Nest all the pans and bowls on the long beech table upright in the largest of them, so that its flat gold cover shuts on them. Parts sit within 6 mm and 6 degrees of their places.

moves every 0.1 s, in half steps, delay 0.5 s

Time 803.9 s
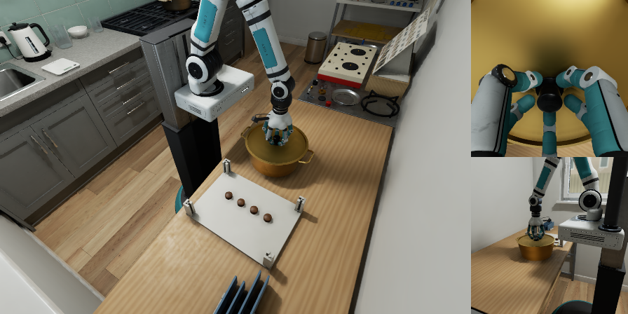C547 R539678438500600500573500568044t500470647i527491646m517524646r482525646l471491646e492529465

R498420500
R496414499
R496420499
R498434500
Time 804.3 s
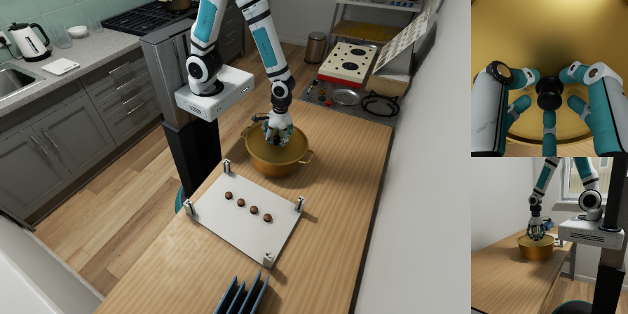C547 R539676438500600500573500568050t500467646i532490646m519527646r481527646l468490647e490529466

R498452500
R498476498
R498492498
hold
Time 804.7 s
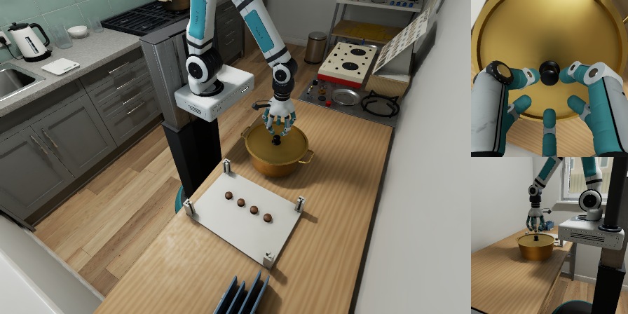C547 R539660438500600500573500568050t500467646i532490646m519527646r481527646l468490647e477525474

hold
R498500500
hold
R498500500
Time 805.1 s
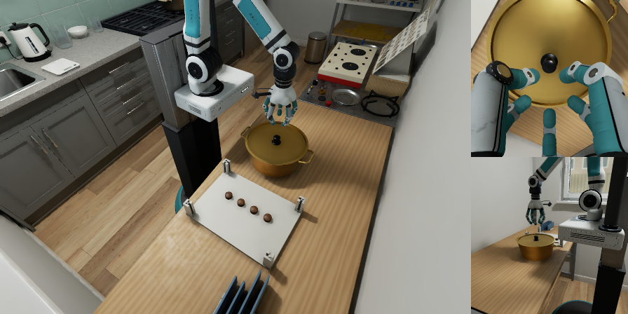C547 R539650438500600500573500568050t500467646i532490646m519527646r481527646l468490647e470524478

R500502500
hold
hold
hold
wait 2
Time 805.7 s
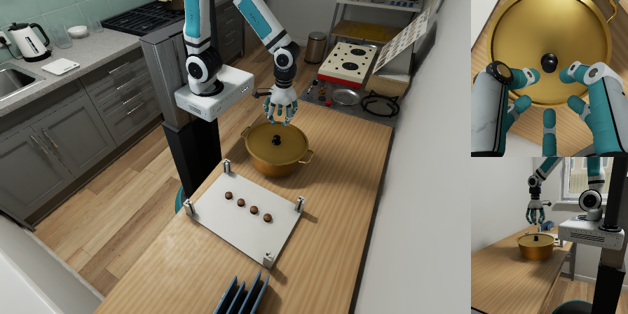C547 R539650438500600500573500568050t500467646i532490646m519527646r481527646l468490647e470524478

hold
hold
hold
hold
